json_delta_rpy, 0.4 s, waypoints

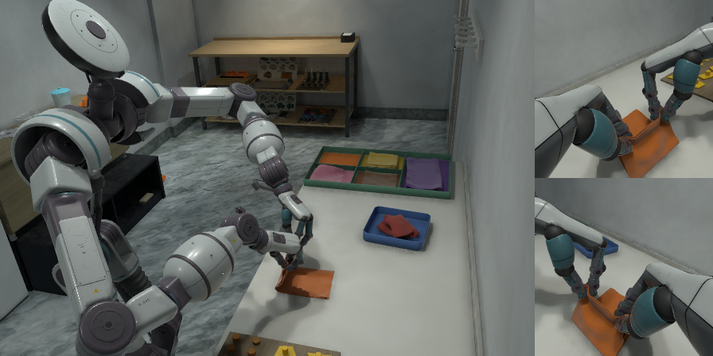R 583 -16 108, -2 33 -95, 97 24 6, 0, tips 20 48 154, 32 63 155, 6 61 154. L 591 83 111, -7 -32 -95, -92 39 -6, 0, tips 21 -47 154, 29 -64 155, 6 -62 154. Base. Camera 832 -1210 1024, -21 87 -45, 98 20 -7

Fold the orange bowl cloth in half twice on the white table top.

{"right": {"position": {"x": 25.4, "y": -3.1, "z": -2.4}, "rotation": {"roll": 0.6, "pitch": 6.1, "yaw": 0.1}, "grip": 0.01, "thumb": {"thumb_x": 2.4, "thumb_y": 17.6, "thumb_z": -6.1}, "index": {"index_x": -2.8, "index_y": -13.9, "index_z": -4.8}, "middle": {"middle_x": 0.6, "middle_y": -4.9, "middle_z": -2.4}}, "left": {"position": {"x": 25.2, "y": -1.0, "z": -1.3}, "rotation": {"roll": 0.7, "pitch": 6.0, "yaw": -0.4}, "thumb": {"thumb_x": 2.2, "thumb_y": -20.0, "thumb_z": -6.9}, "index": {"index_x": -0.7, "index_y": 14.1, "index_z": -5.0}, "middle": {"middle_x": 0.0, "middle_y": 4.7, "middle_z": -2.5}}, "base": {"forward": 0.0, "left": -0.4, "turn_left": 0.0}}
